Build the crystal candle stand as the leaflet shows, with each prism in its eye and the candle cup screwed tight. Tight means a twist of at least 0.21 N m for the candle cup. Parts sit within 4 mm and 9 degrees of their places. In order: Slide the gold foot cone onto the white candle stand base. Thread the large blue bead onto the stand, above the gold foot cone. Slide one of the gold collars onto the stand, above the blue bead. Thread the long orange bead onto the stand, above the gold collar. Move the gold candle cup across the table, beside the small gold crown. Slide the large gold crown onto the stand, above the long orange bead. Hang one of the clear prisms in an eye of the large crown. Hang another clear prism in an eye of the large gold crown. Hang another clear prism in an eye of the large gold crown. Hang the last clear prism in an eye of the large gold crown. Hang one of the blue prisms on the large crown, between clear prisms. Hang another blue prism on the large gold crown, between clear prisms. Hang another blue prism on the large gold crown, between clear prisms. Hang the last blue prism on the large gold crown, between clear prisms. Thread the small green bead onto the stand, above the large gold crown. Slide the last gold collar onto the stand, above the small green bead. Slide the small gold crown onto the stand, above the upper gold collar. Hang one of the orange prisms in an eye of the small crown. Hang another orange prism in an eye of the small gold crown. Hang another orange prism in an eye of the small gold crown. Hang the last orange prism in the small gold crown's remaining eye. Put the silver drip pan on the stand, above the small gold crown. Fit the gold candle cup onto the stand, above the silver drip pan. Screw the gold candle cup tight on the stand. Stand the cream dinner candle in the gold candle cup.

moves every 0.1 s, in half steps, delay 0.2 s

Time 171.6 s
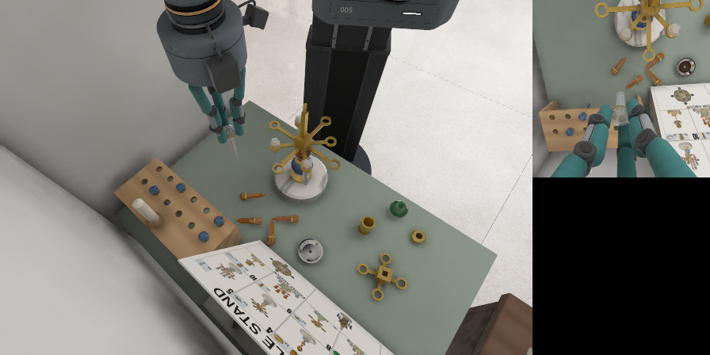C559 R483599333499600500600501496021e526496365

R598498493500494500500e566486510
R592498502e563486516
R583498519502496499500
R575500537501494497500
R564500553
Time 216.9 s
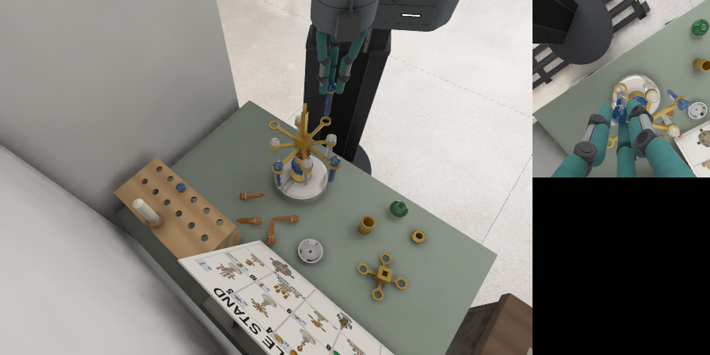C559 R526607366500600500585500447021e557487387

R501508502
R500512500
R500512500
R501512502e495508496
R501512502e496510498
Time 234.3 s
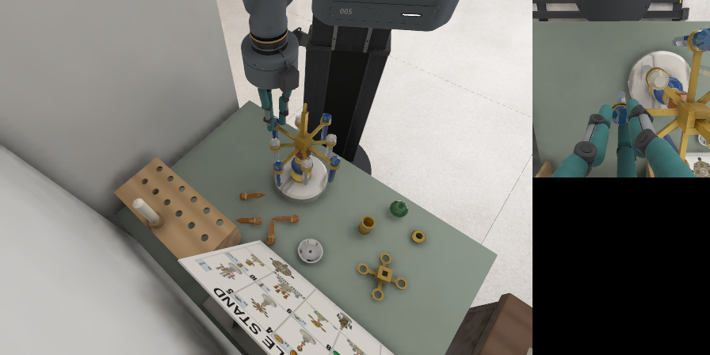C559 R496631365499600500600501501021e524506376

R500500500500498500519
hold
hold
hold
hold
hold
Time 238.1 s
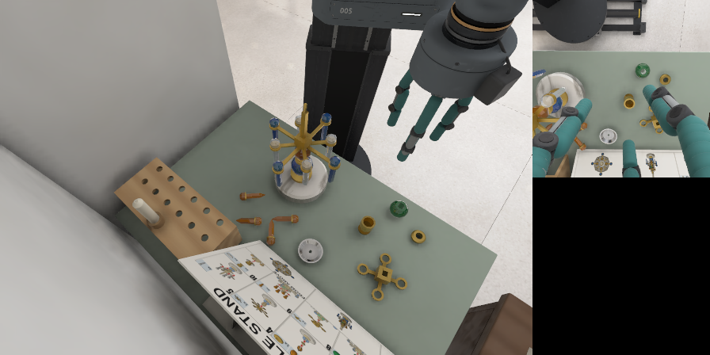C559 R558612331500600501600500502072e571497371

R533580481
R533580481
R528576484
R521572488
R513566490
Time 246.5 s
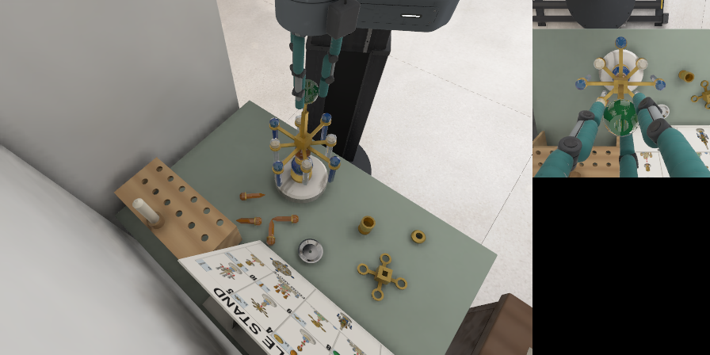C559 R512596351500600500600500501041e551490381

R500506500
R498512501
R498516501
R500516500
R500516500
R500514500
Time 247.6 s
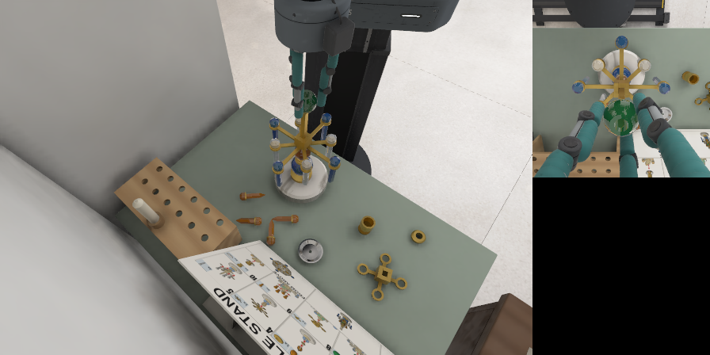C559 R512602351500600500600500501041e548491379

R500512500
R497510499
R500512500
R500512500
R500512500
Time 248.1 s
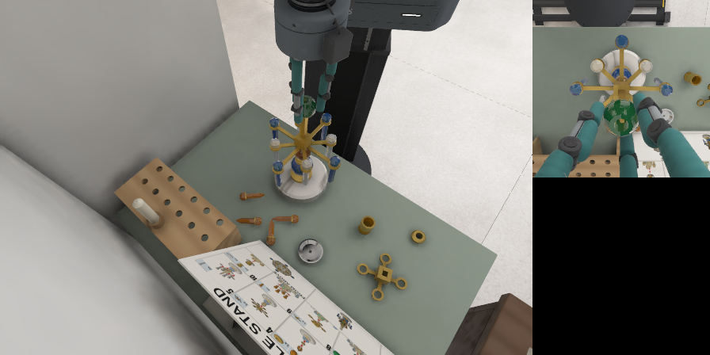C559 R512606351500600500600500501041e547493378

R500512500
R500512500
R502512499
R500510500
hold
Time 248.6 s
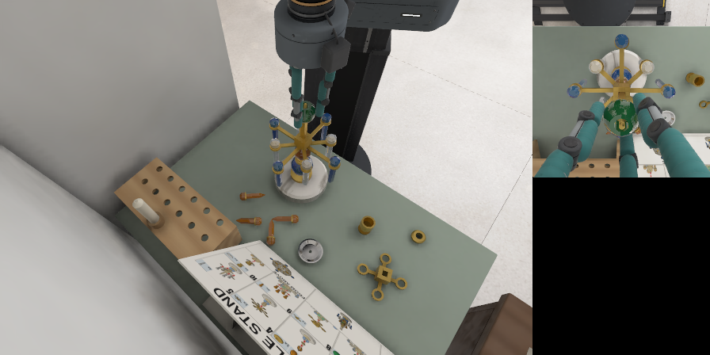C559 R512609351500600500600500501041e545494376

R500500500
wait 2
R500508500
R500516500
R500522500
R503524501
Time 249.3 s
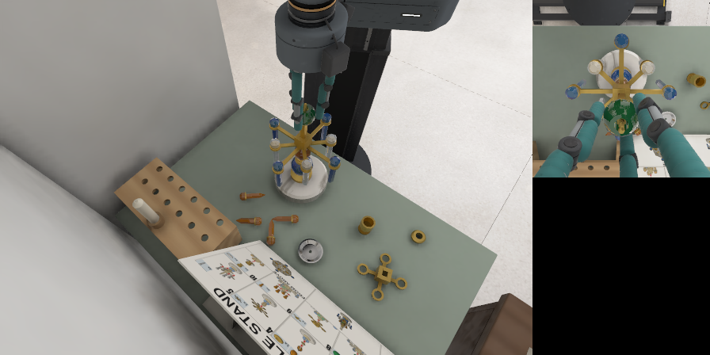C559 R512611351500600500600500501041e544495376

R501526502
R501526502
R500524500
R500522500
R500518500
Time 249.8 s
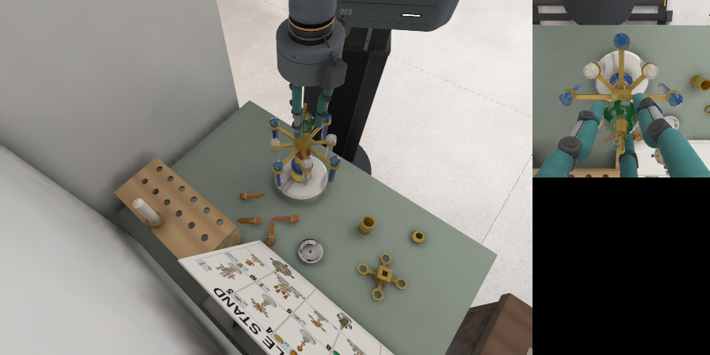C559 R512618351500600500600500501041e541498373

R500514500
R500510500
R500508500
hold
R500502500
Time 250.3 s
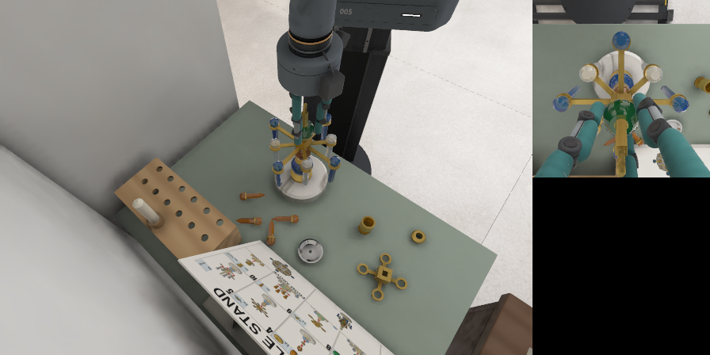C559 R512623351500600500600500501041e539500371

hold
hold
R500500500500500500524
hold
hold
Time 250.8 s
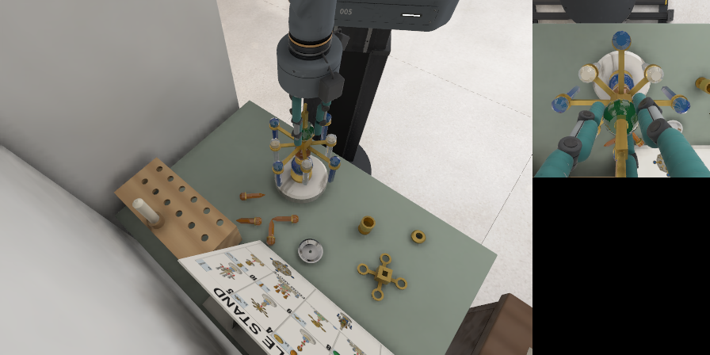C559 R512623351500600500600500501042e538501371

hold
hold
hold
R500498500
R500490500
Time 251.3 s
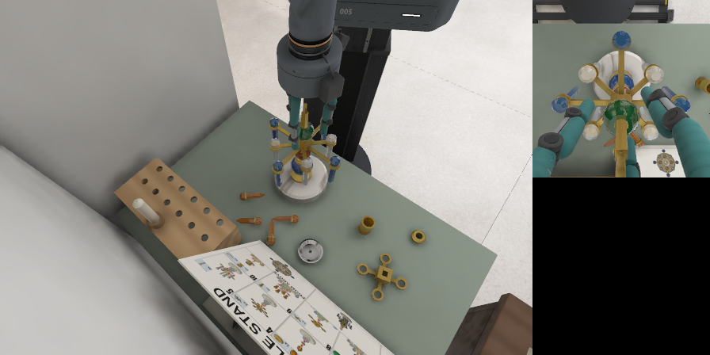C559 R512623351500600500600500501065e538501371

R500480500
R500462500
R500446500
R498432501
R498426501
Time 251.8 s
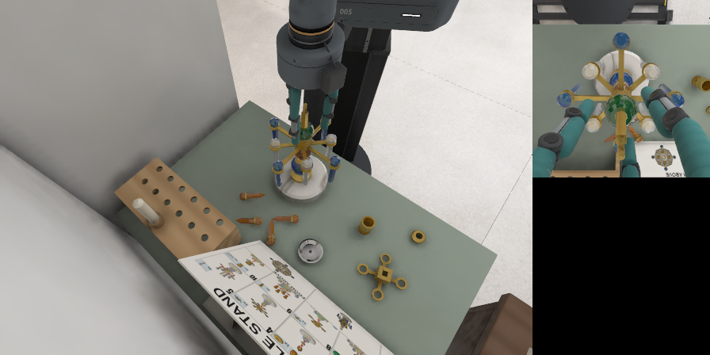C559 R512615351500600500600500501066e543496374

R500430500
R500438500
R500456500
R500474500
R500488500
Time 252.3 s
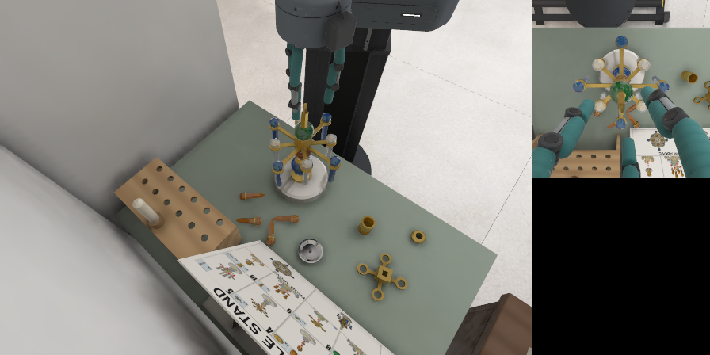C559 R512598351499600500600501501065e551490381

hold
hold
hold
R508498493
R520496486
R539492475
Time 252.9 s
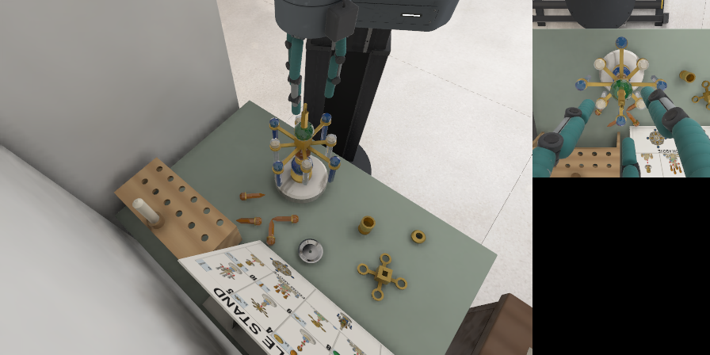C559 R512596351500600500600500501065e551490381

R554492466
R567500456
R576512451
R576526451
R574536452
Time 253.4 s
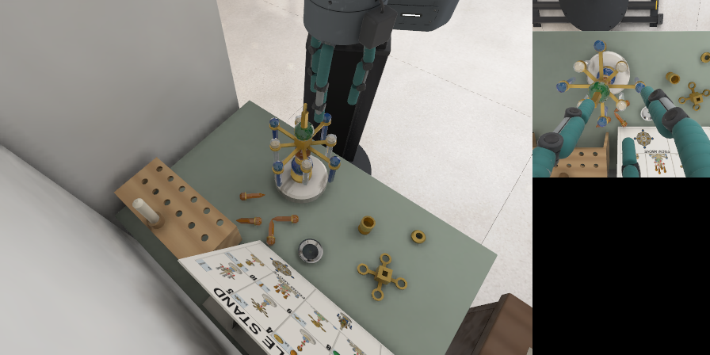C559 R525596342500600500600500501065e558490379

R572540453
R572540453
R575540454
R577542453e533530465
R574542452
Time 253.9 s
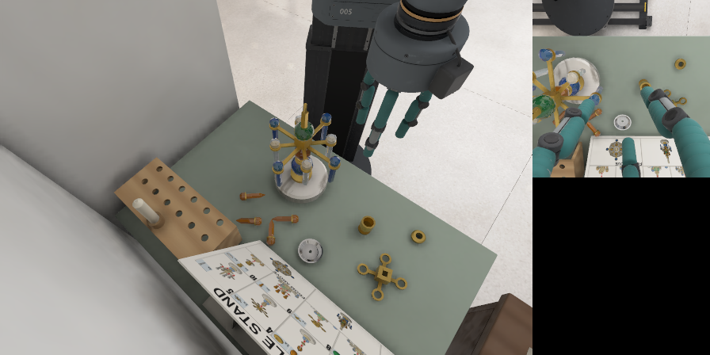C559 R545606329499600501600501501065e564495370

R572542453
R568550453
R561560457
R553568464
R547574470
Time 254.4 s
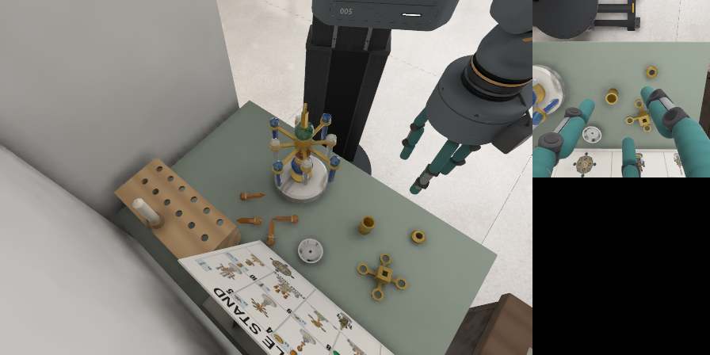C559 R565618317499600501600501501065e573505357

R535578477
R525582483
R518584487
R513584490
R510580489
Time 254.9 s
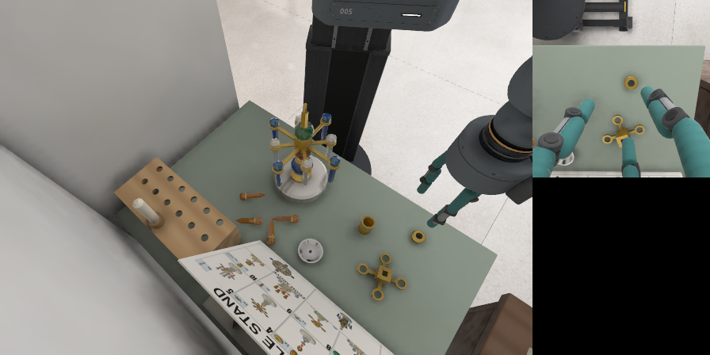C559 R575639310499600501600500501065e578520345

R508570490
R506552494e504544486
R502532496e502530496
R502514499
hold
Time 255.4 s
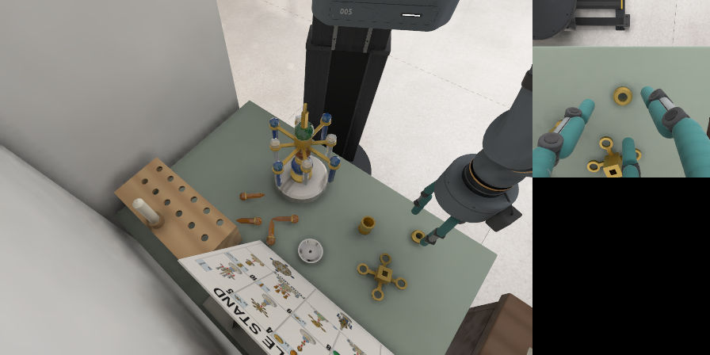C559 R578657308500600501600500501065e579534339

hold
hold
R500508500
R500520500
R499534498
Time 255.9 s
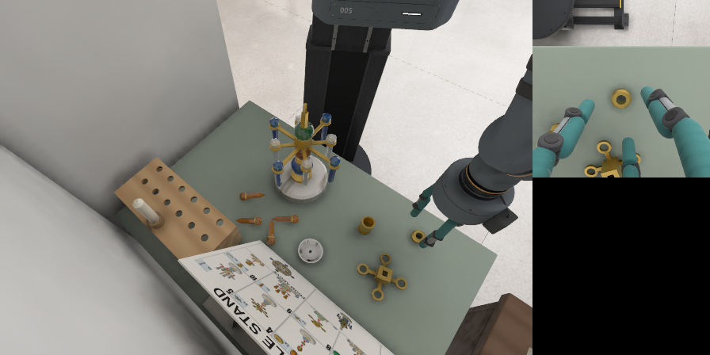C559 R578658308500600500600500501066e579535339

R499542498
R499538498
R501530502
R501522502
R500520500
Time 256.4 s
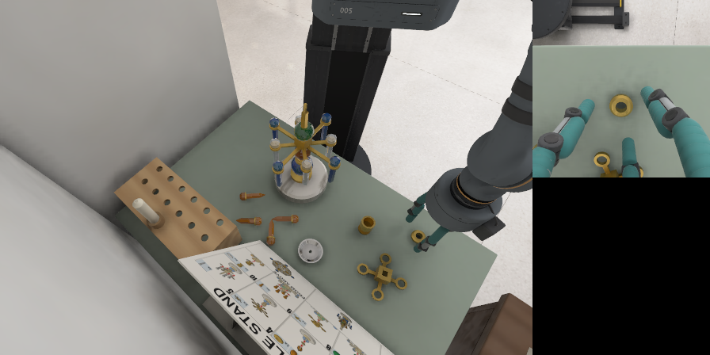C559 R578667308500600500600500501066e579542336

R500518500
R500514500
R500508500
hold
hold
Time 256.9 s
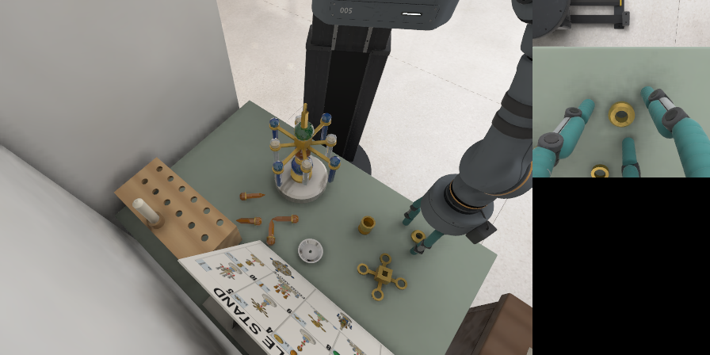C559 R578672308500600500600500501065e579546335

R500500500500498500463
hold
R500500500500500500500
hold
hold
hold
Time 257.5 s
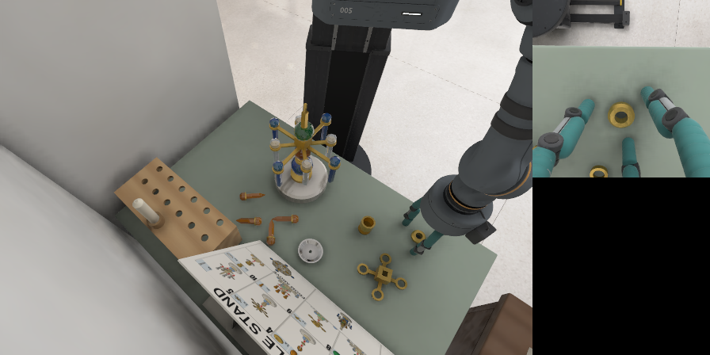C559 R578672308500600500600500502065e579546335

hold
hold
hold
hold
hold
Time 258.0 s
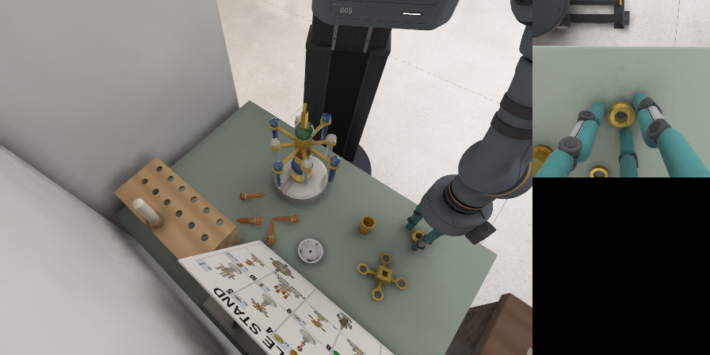C559 R578672308500600500600500502032e579546335

hold
R500488500
R500474500
R500450500
R499430503
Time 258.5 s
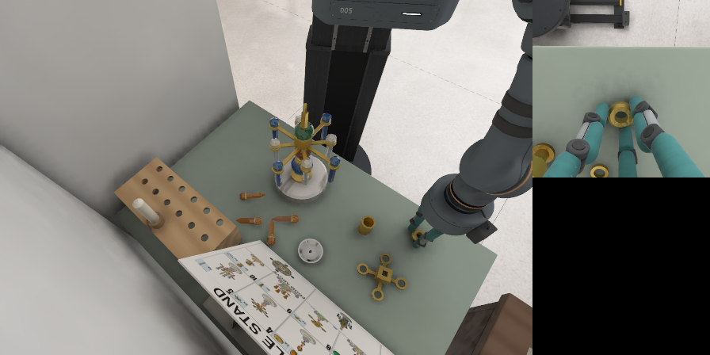C559 R578670308500600500600500502031e579544336

R498416504
R494412506
R486410511
R472408516e485430541
R458414527e476434546
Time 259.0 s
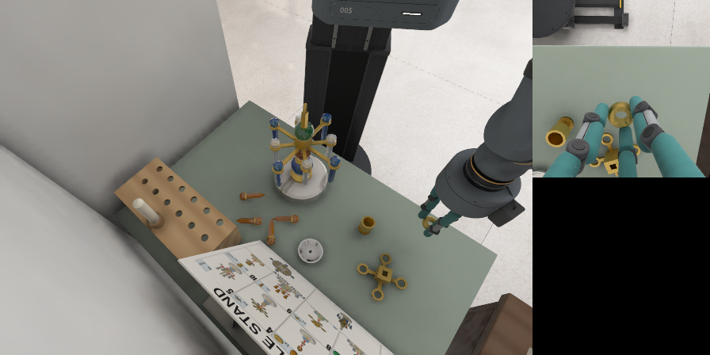C559 R577648309500600499600500502031e578525343

R449422535
R442426536
R441428537
R439428538
R440428540
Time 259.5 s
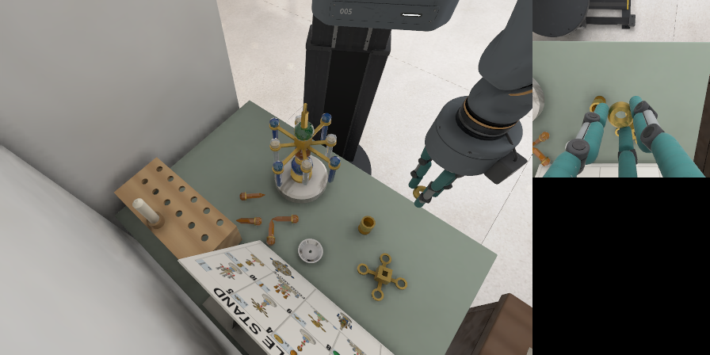C559 R563626318500600499600500502031e571507356

R441428537
R442428536
R441430537
R439430538
R434438541
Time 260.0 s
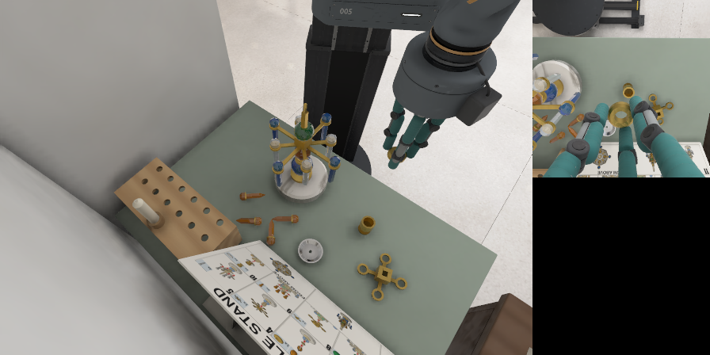C559 R548607328500600499600500502031e565495371

R426448544
R420466545
R418480546
R418492546
R422500546
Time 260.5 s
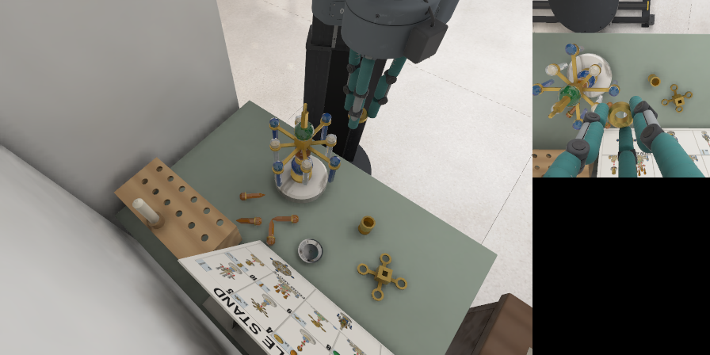C559 R528595340500600499600500502031e559490380

R437508542
R453510535
R470510524
R481510516
R492506510
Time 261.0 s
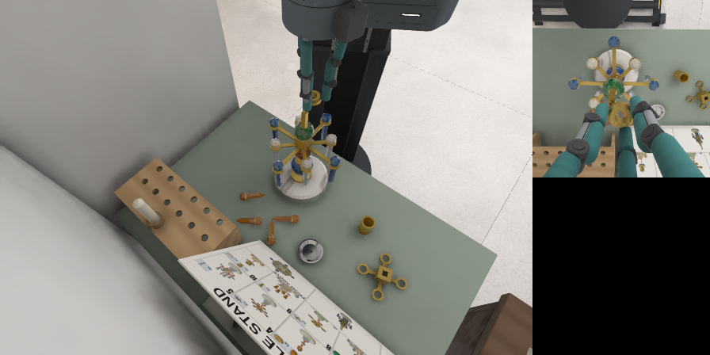C559 R513596350500600500600500502031e551490381

hold
hold
hold
R499506498
R499514498e498510497
R500520500
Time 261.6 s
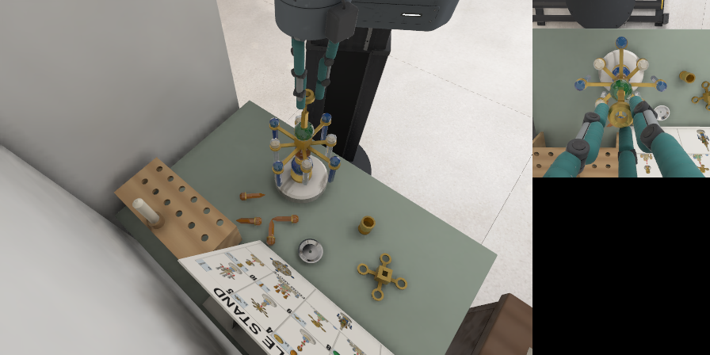C559 R512597351500600500600500502031e550490380

R502518499
R499516498
R500514500
R501512502
R501512502
